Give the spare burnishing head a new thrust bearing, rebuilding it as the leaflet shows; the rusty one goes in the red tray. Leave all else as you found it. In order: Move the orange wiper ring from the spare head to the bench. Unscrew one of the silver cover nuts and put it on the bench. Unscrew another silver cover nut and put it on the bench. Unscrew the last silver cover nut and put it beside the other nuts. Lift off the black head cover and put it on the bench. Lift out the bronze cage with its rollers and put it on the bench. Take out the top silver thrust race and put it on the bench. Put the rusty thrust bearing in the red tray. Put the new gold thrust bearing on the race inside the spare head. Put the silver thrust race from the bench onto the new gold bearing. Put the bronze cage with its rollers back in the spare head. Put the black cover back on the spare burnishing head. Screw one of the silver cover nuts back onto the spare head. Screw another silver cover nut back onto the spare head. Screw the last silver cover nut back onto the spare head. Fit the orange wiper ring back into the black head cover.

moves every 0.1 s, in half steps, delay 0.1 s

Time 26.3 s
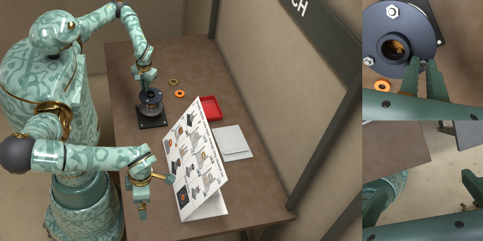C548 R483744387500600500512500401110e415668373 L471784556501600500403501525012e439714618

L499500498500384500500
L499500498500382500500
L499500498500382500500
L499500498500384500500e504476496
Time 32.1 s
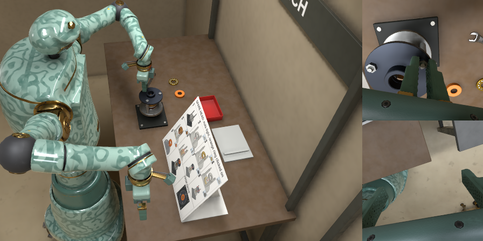C548 R483744387500600500512500401110e415668373 L471784556501600500488500599012e438719619

L497498499500384500500
L497498499500384500500
L499498498501384502500
L499498498501382502500
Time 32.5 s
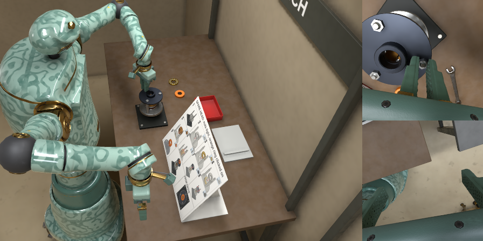C548 R483744387500600500512500401110e415668373 L471784556500600500417500555012e438716618

L499498498500382500500
L499498498500384500500
L499498498500384500500
L499498498500384500500
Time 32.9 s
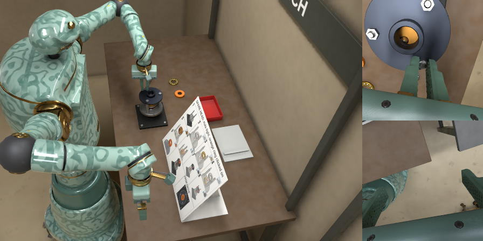C548 R483744387500600500512500401110e415668373 L471784556500600500404500472012e439712618

L499498498500384500500
L499498498500382500500
L499498498500382500500
L499498498500384500500e505476493
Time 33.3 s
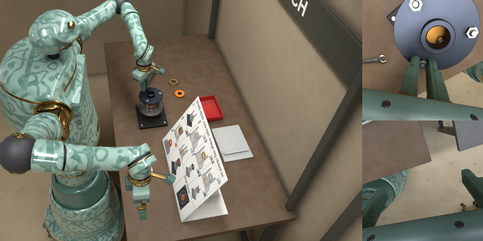C548 R483744387500600500512500401110e415668373 L471784556500600500460500408012e440709617

L499498498500384500500
L499498498500384500500
L499498498500384500500
L499498498500382500500
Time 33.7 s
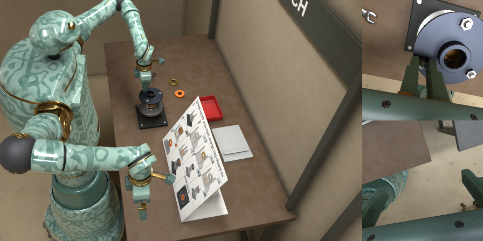C548 R483744387500600500512500401110e415668373 L471784556500600500544500410012e440704616

L499498498502408499500
L499498498502456499500
hold
hold
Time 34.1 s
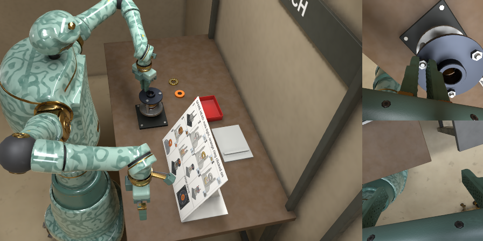C548 R483744387500600500512500401110e415668373 L471784556500600501577500436012e441702615

L499498498498500501514
L499498498498500501508
L500500500499510498500
L500500500499550498500
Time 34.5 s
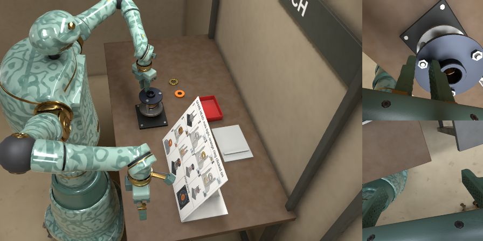C548 R483744387500600500512500401110e415668373 L471784555500600500575500434020e441702615

L498500501500592500500
L498500501500614500500
L500500500500618500500
L500500500500616500500
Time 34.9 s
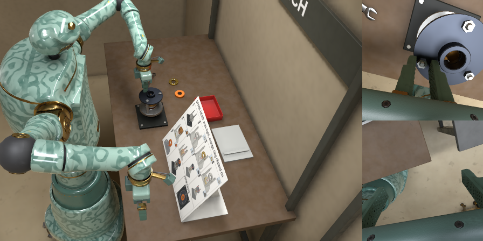C548 R483744387500600500512500401110e415668373 L471784555500600500509500400020e440706617

L500498500500616500500
L498498501500616500500
L498500501500618500500
L500500500500618500500
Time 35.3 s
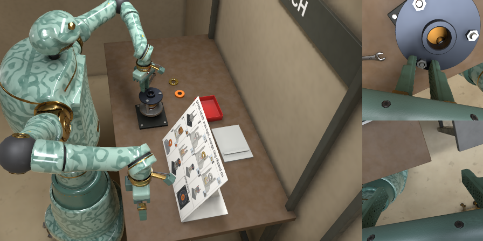C548 R483744387500600500512500401110e415668373 L471784556500600500429500429020e439710618

L500500500500616500500
L500500500500616500500
L500500500500616500500
L500500500500616500500
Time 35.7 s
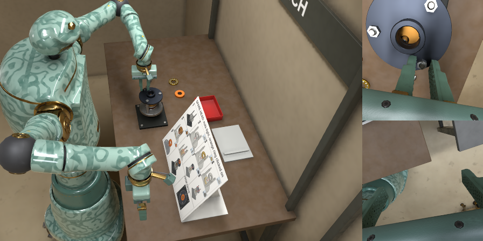C548 R483744387500600500512500401110e415668373 L471784555500600500400500508020e439714618

L498500501500616500500e496510504
L498498501500618500500
L500498500500618500500
L500500500498616501500
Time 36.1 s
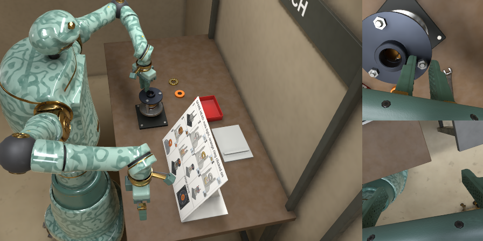C548 R483744387500600500512500401110e415668373 L471784556500600501443500582020e438717619

L500500500498616501500
L498500501499616498500
L498500501499618498500
L499500498500618500500
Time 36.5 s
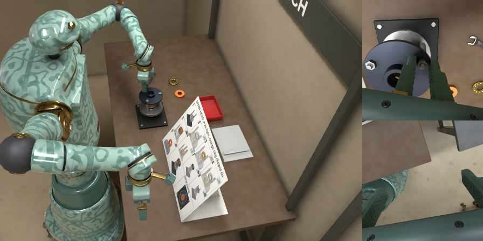C548 R483744387500600500512500401110e415668373 L471784556500600500526500597020e437721619

L500500500500616500500
L500498500498616501500
L500498500498608501489e498508501
L500500500500568500500
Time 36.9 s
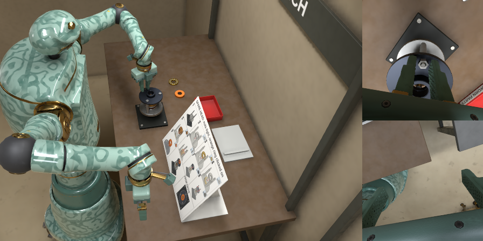C548 R483744387500600500512500401110e415668373 L471784556500600500590500545013e437724619

L498500501500526500500
hold
L498500501500492500497
L498500501500450500497
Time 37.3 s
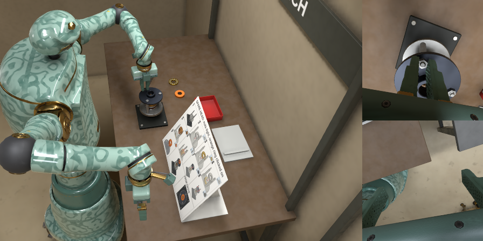C548 R483744387500600500512500401110e415668373 L471784556500600500593500536012e437724619

L498500501500406500497
L498500501500386500505
L497500499502384499500
L497500499503384501500
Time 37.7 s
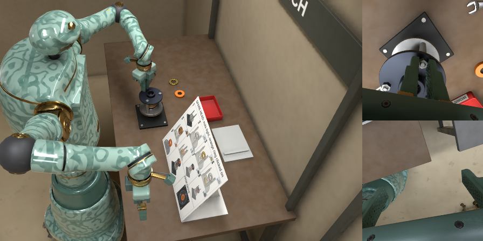C548 R483744387500600500512500401110e415668373 L471784556501600500542500591012e437721619

L497500499501382502500
L497500499500382500500
L497500499500384500500
L497500499500384500500
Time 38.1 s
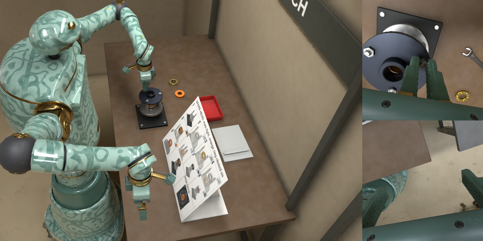C548 R483744387500600500512500401110e415668373 L471784556501600500458500591012e438718619

L497500499500382500500
L497500499500384500500
L499500498500384500500
L499500498500384500500
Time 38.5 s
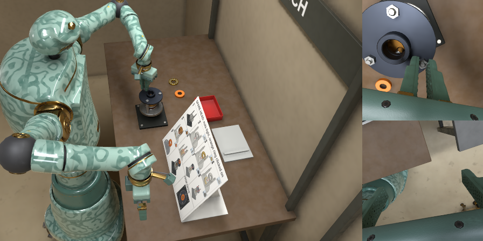C548 R483744387500600500512500401110e415668373 L471783556501600500403501526012e438715618

L499500498500382500500e504480496
L499500498498382501500
L499500498498384501500
L499500498500384500500
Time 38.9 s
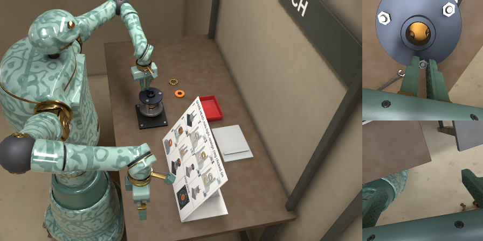C548 R483744387500600500512500401110e415668373 L471783556500600500418500442012e439711618

L499500498500384500500
L499500498500384500500
L499500498500382500500
L499500498500382500500
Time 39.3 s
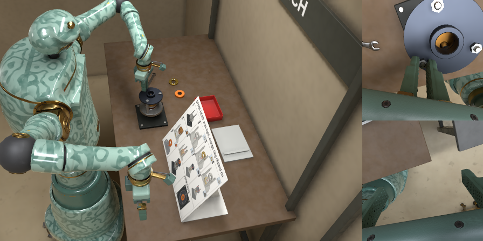C548 R483744387500600500512500401110e415668373 L471783556500600500492500400012e440707617

L499500498500384500500e505476493
L499500498500384500500
L499500498500390500500
L499500498500432500500
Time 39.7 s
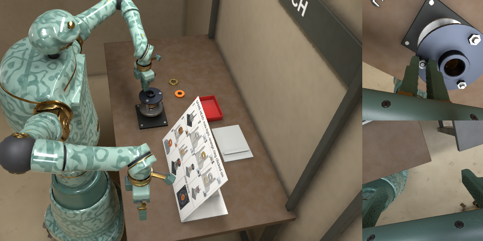C548 R483744387500600500512500401110e415668373 L471783556500600500569500428012e441702615

L499500498500476500500
hold
hold
L499500498500500500514
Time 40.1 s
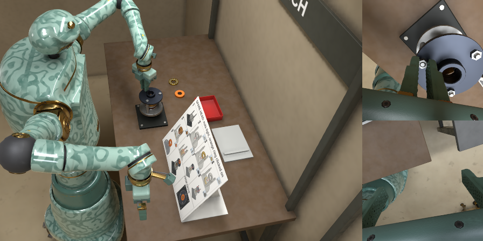C548 R483744387500600500512500401110e415668373 L471783555500600500577500436012e441702615

L499500498500500500508
hold
L500500500
L501500502500510500500
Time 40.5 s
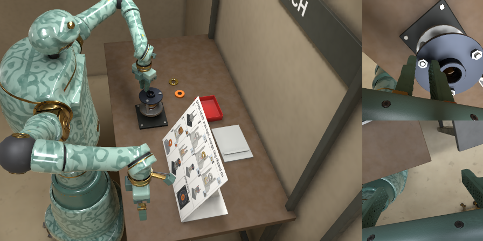C548 R483744387500600500512500401110e415668373 L471783555500600500577500436020e441702615

L501498502500550500500
L498498501498592501500
L497500499498612501500
L500500500499616498500
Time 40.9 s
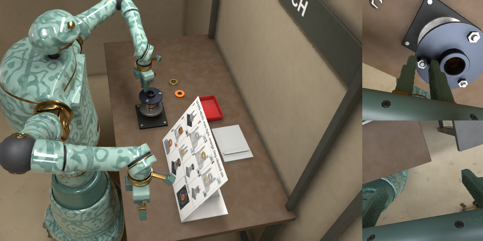C548 R483744387500600500512500401110e415668373 L471783555500600500531500405020e440705616

L500500500499618498500
L498500501500618500500
L500500500500616500500
L500500500500616500500
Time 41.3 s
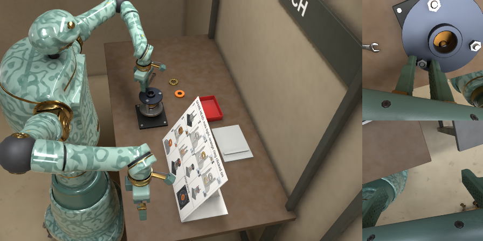C548 R483744387500600500512500401110e415668373 L471783555500600500447500415020e439709617

L500500500500616500500
L500500500500618500500
L498500501500618500500
L498500501500616500500
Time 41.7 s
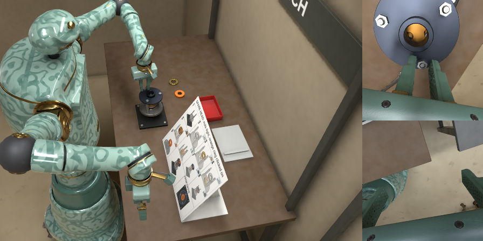C548 R483744387500600500512500401110e415668373 L471784556500600500401500487020e439713618

L500500500500616500500
L500500500500616500500
L500500500500616500500
L500500500499618498500e498510501
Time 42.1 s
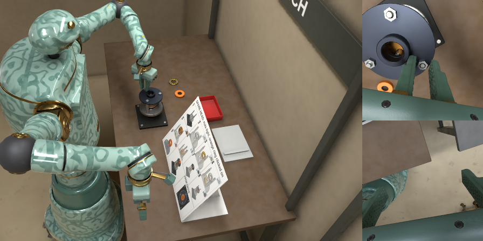C548 R483744387500600500512500401110e415668373 L471784556500600500426500567020e438717618

L500498500497618499500
L498498501500616500500
L498500501500616500500
L499500498500616500500
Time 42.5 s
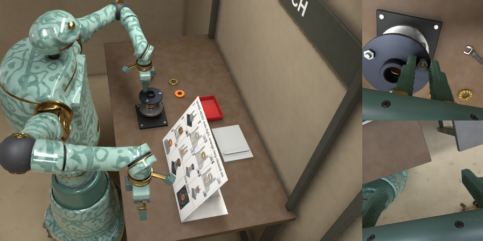C548 R483744387500600500512500401110e415668373 L471784556500600500504500600020e438719619

L500500500500616500500
L500500500500618500500
L500500500498618501500
L498500501498608501489
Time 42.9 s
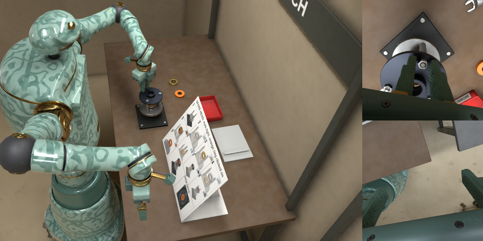C548 R483744387500600500512500401110e415668373 L471784556500600500579500561020e437723619

L498500501500568500500
hold
L498500501500504500500
L498500501500492500497
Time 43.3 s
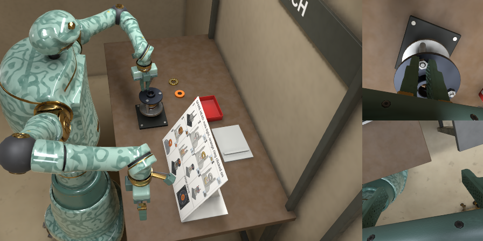C548 R483744387500600500512500401110e415668373 L471784556500600500594500534012e437725619

L500500500500454500497
L500500500500414500497
L500500500500394500497
L497500499500392500497
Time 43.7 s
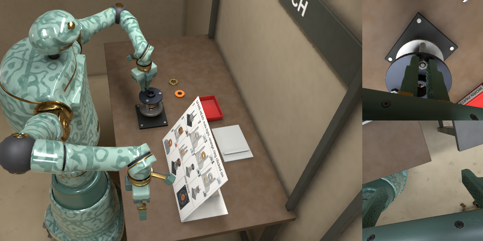C548 R483744387500600500512500401110e415668373 L471784556500600500564500577012e437723619

L497500499500392500497
L497500499500390500505e504478498
L497500499500390500500
L497500499500392500500
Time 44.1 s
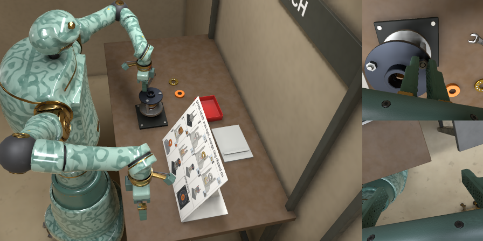C548 R483744387500600500512500401110e415668373 L471784556501600500487500599012e438719619

L497500499501392502500
L497500499501392502500
L499500498500392500500
L499500498500390500500
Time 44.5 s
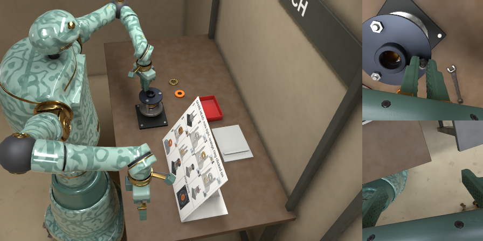C548 R483744387500600500512500401110e415668373 L471784556501600500420500559012e438716619

L499500498500390500500
L499500498500392500500
L499500498500392500500
L499500498500390500500
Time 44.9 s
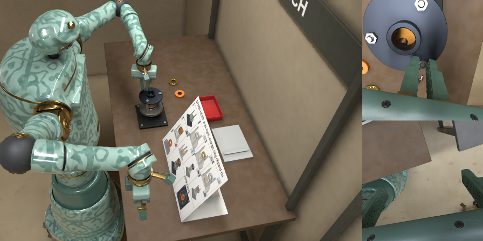C548 R483744387500600500512500401110e415668373 L471784556501600500402501482012e439713618

L499500498500390500500
L499500498500392500500
L499500498500392500500
L499500498500392500500e504478496
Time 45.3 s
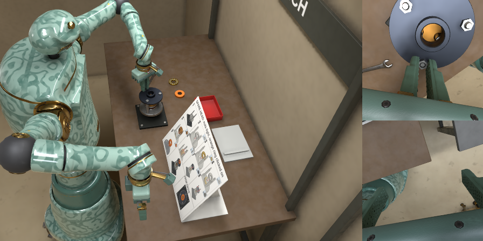C548 R483744387500600500512500401110e415668373 L471783556500600501445501416012e439709617

L499500498500392500500
L499500498500390500500
L499500498500390500500
L499498498500396500500
